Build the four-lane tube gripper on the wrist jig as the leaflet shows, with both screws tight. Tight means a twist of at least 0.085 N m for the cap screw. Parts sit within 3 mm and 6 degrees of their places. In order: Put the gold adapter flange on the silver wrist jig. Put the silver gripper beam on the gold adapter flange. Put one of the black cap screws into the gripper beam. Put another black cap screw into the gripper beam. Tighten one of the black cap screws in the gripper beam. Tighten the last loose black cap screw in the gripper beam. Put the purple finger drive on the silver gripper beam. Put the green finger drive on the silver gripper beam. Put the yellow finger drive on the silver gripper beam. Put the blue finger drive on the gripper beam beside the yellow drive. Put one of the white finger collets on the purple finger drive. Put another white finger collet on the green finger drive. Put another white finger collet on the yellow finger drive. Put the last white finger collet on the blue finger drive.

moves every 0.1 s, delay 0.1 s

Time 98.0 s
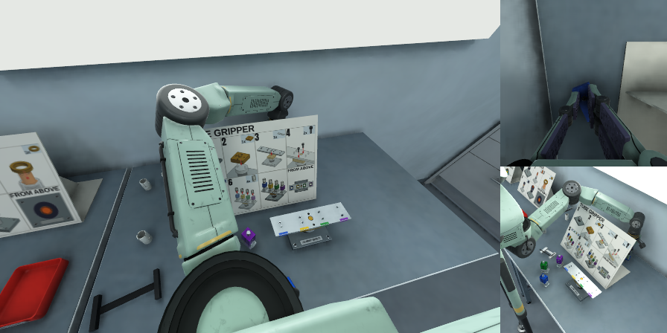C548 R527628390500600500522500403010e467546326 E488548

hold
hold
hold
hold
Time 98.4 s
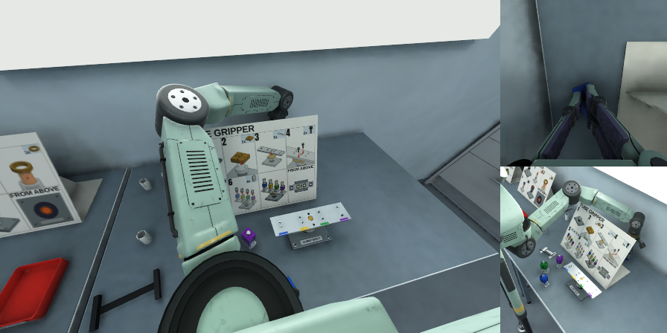C548 R527628390500600500522500403007e467546326 E488548

R500498500e498505501
R500497500
R500496500e496507501
R500495500
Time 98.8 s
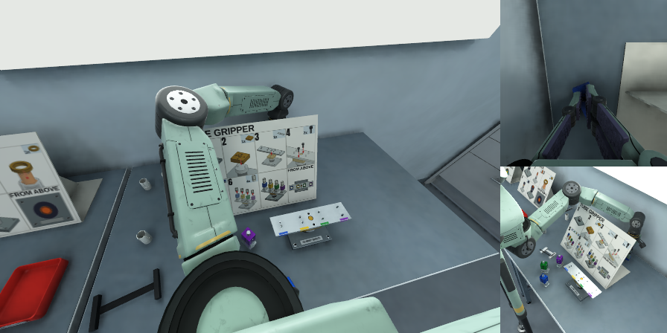C548 R527627390500600500522500403006e467547326 E488548

R500493501
R500491500
R500488500
R500487500e499498499
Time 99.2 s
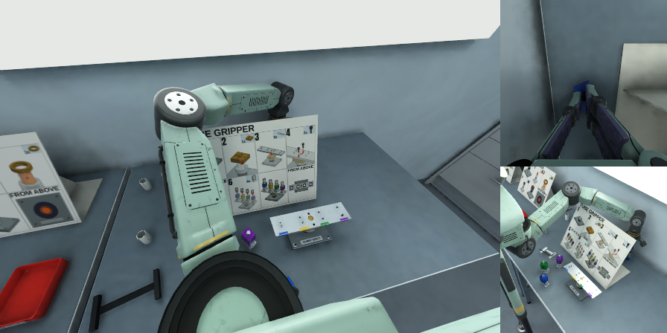C548 R527624390500600500523500403006e466547325 E488548

R500485500e497503500
R500485500e496506501
R500487500
R500490500
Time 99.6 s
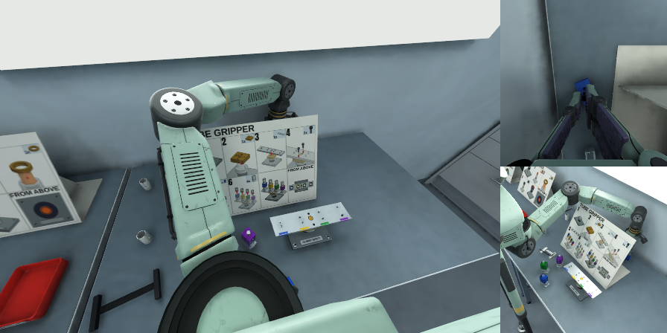C548 R527618390500600500522500403006e465548325 E488548

R500495500
hold
R500500500
hold
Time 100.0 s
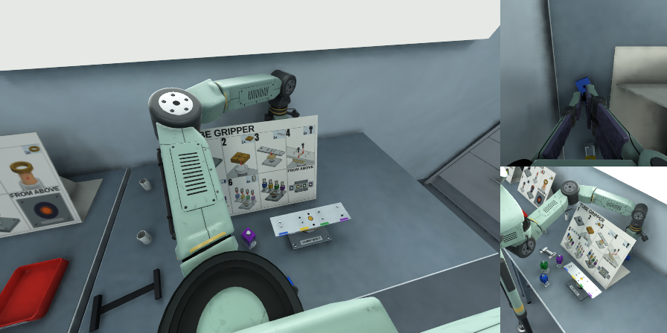C548 R527616390500600500522500403006e465547325 E488548

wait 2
R509499501
R520498502
R532497502
R539496502
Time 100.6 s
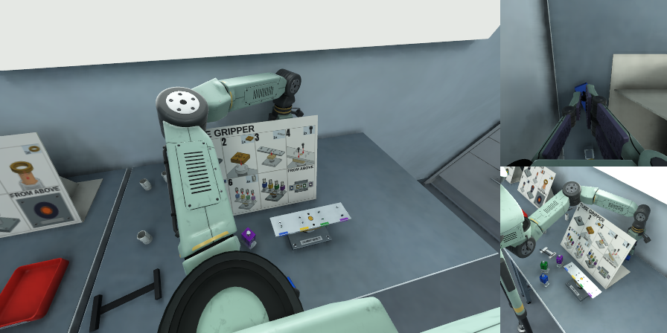C548 R533615391500600500522500403006e468548326 E488548

R542495502
R543495502500500501500
R547495502
R549495502500500500500
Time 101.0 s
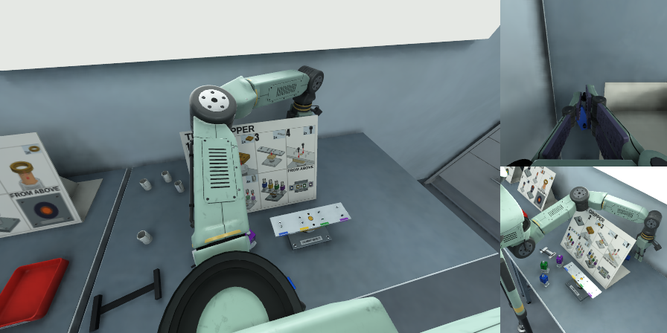C548 R554613392499600500522500403006e487549332 E488548

R547495500
R543494496
R532494486
R524494477
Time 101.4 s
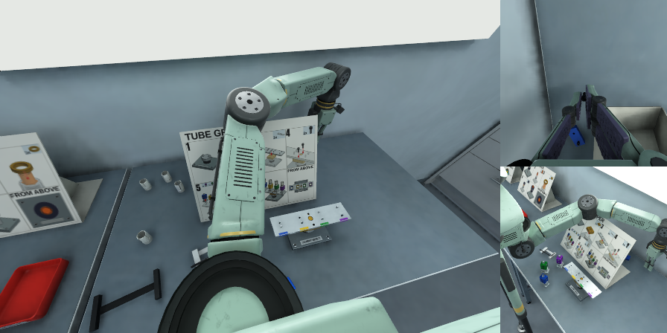C548 R570611391500600499522499403006e499551334 E488548

R521492468
R520491464
R520492460e498493497
R519492459e499498499
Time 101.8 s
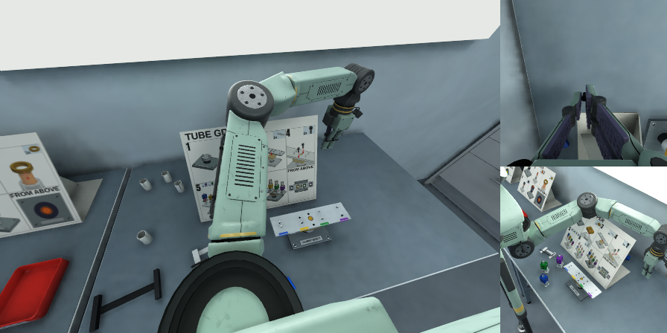C548 R579608378500600500522500403006e501547332 E488548

R517492458
R515491459e499503502
R510491456
R505491454
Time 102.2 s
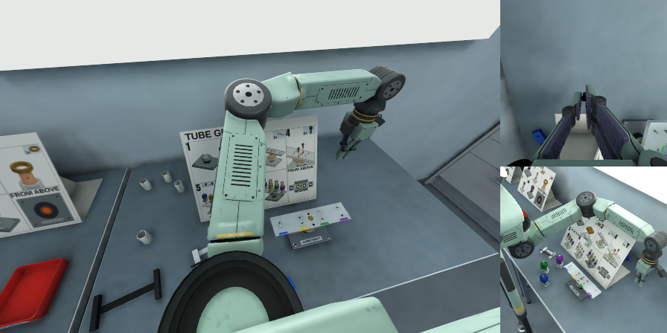C548 R587604360500600500522500403006e501546332 E488548

R500491453e491499499
R496491453e490506501
R490494458
R485496463
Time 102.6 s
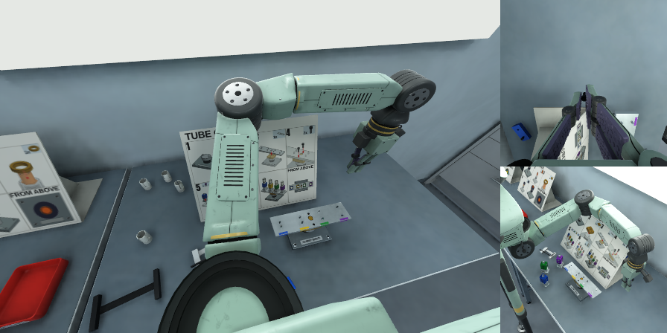C548 R586600338500600501522501403006e495545331 E488548

R480497468
R475498472
R469500473e471507500
R464501472e468517502
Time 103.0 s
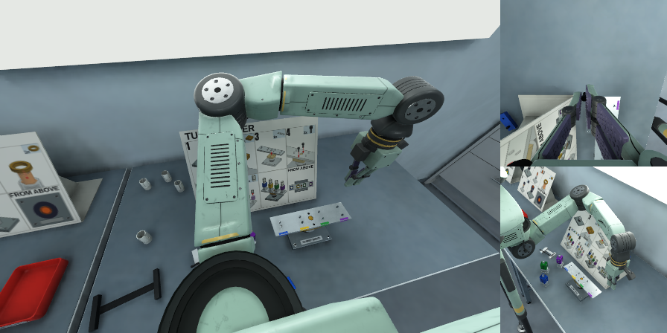C548 R577599327500600501523501403006e488543330 E488548

R461501473
R460501475
R461501477
R464504480
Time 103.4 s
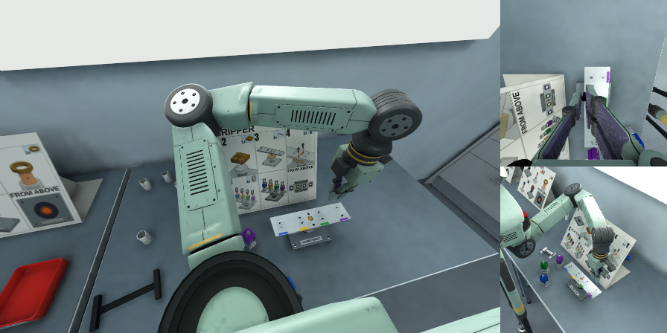C548 R560600314501600501522501403006e470547327 E488548

R468510485
R474515490
R482514494
R488511496
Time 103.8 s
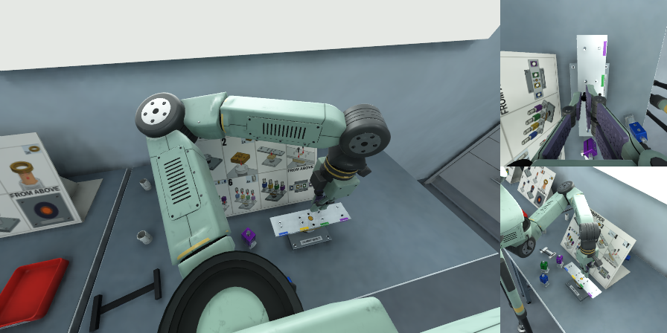C548 R549604309500600500523500403006e461549324 E488548

R494505498
R497502499
hold
R500500500
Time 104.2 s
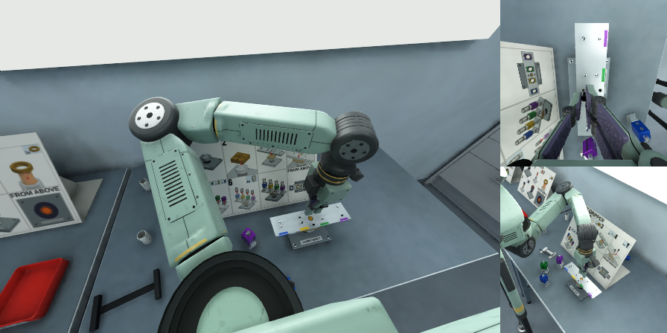C548 R547606308500600500522500403006e457551323 E488548

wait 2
R500501501
R501503502
R501505502e501506502
R501505501
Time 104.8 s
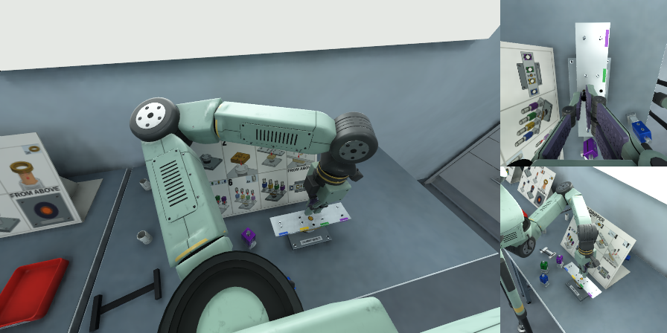C548 R547607309500600500522500403006e458551323 E488548

R500505501
R500503500
R500502500
hold
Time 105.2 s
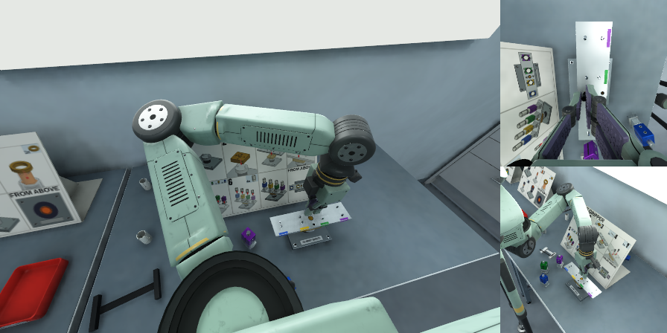C548 R547608309500600500523500403006e458553323 E488548

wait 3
R499500499
R499501499
hold
R500502500
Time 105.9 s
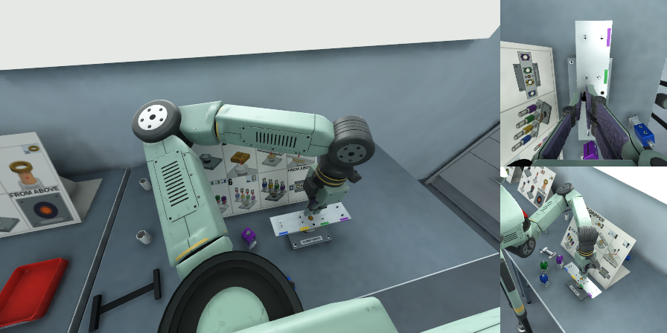C548 R547609309500600500523500403006e458553323 E488548

R500503500
R500503500
R500502500
R500502500
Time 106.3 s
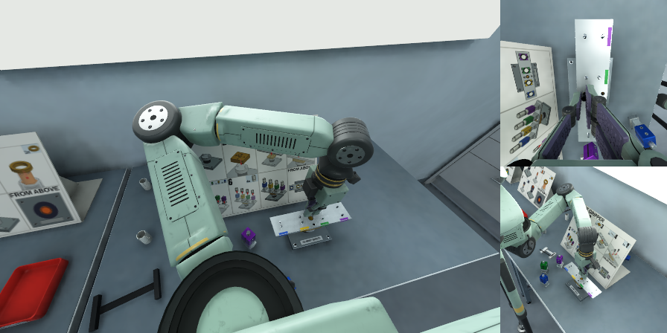C548 R547610309500600500523500403006e458553323 E488548

R500502500
R500502500
R500502500
R500502500
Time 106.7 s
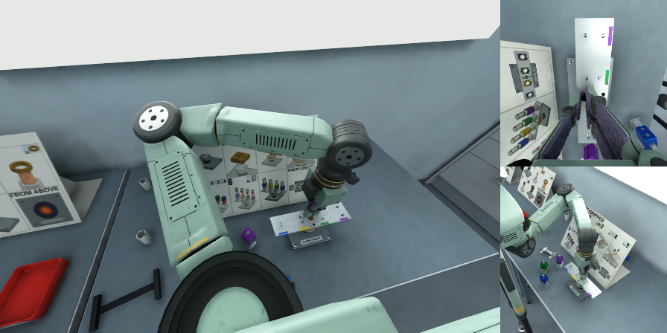C548 R547610309500600500522500403006e458554323 E488548

R500502500
R500503500
R500503499
R500502500
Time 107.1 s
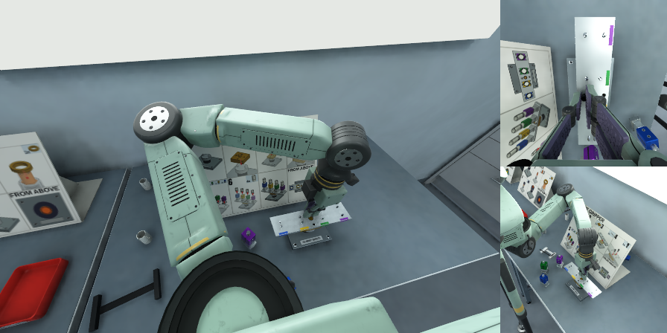C548 R547611309500600500522500403006e458554324 E488548

R500502500
R500503500
R500500500
hold
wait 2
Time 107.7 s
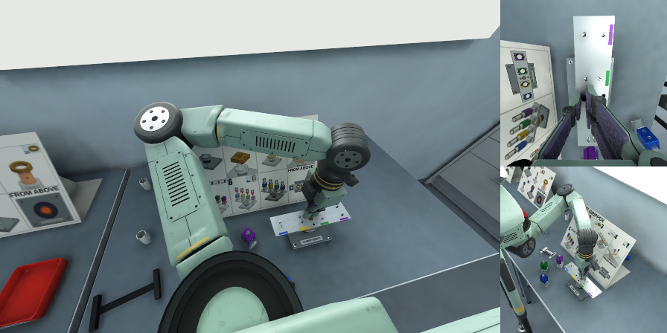C548 R547612308500600500522500403006e458554324 E488548

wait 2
R500500500500502500500
R500500500500518500500
R500501500500536500500
R500501500500545500500
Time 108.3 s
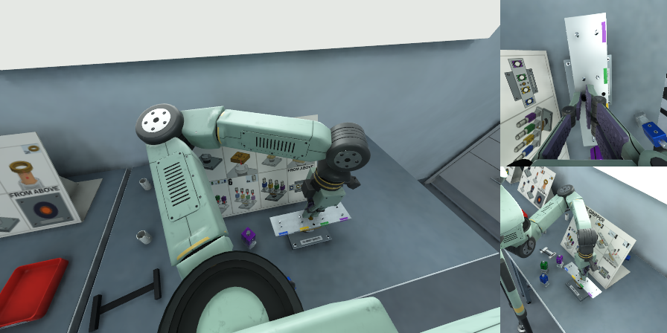C548 R547612308500600500505500400006e458555324 E488548

R500502499500547500500
R501501499500548500500
R501501499500548500500
R500501500500547500500
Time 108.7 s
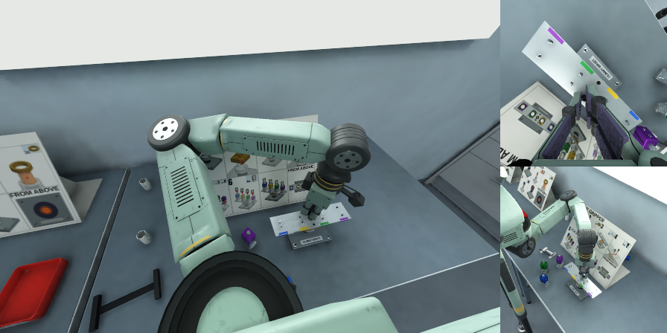C548 R547612308500600500440500420006e459563327 E488548

R500501499500547500500
R500501499499548500500
R500501499499549500500
R500501500500547500500
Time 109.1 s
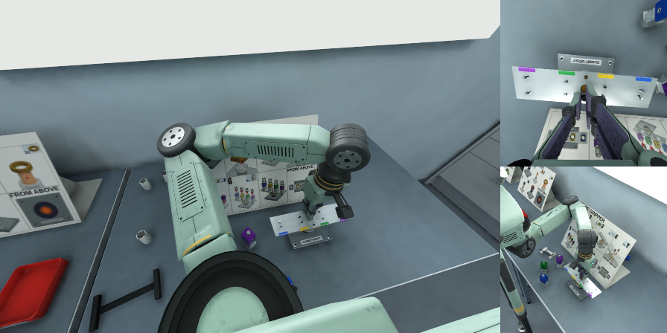C548 R547612308500600500403500476006e461570328 E488548

R500501499500546500500
R500501500500530500500
hold
hold
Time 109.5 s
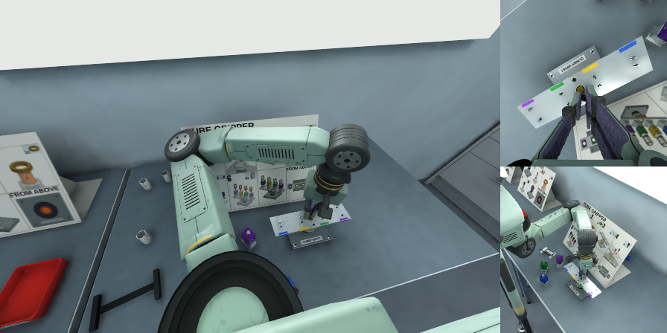C548 R547612308500600500404500529006e463575330 E488548

hold
Re498495499
Re493481496
R500501500500500500500e490468493
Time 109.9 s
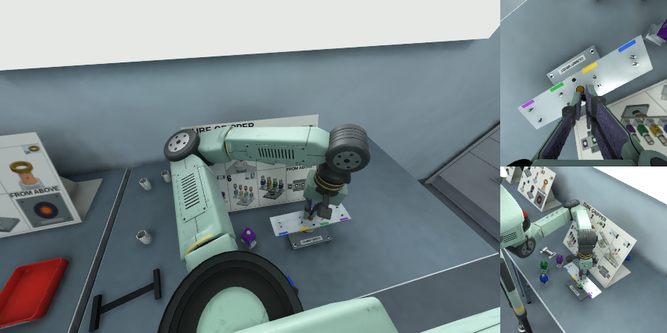C548 R547612308500600500404500529006e462572329 E488548

Re490464491
Re492462490
Re494463489
Re495466489
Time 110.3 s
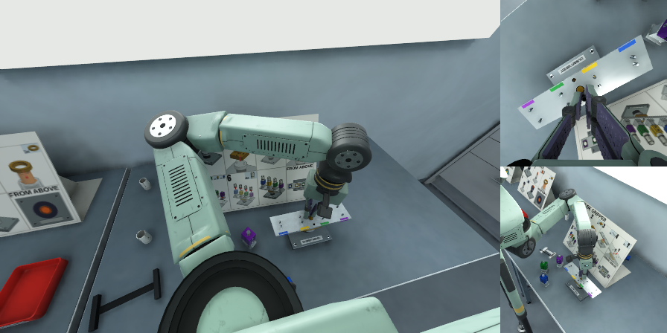C548 R547612308500600500404500530006e458556325 E488548

hold
hold
hold
R500500500500500500506
hold
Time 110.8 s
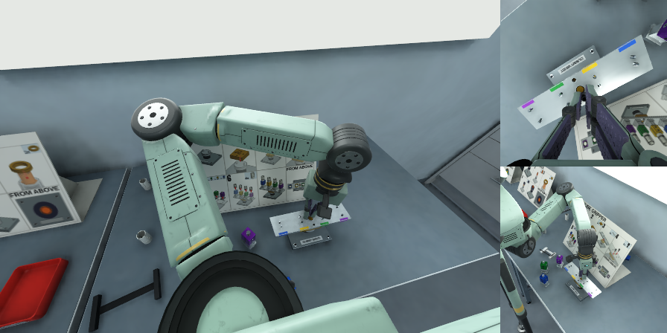C548 R547612308500600500405500530006e458552323 E488548

hold
hold
hold
R501497500
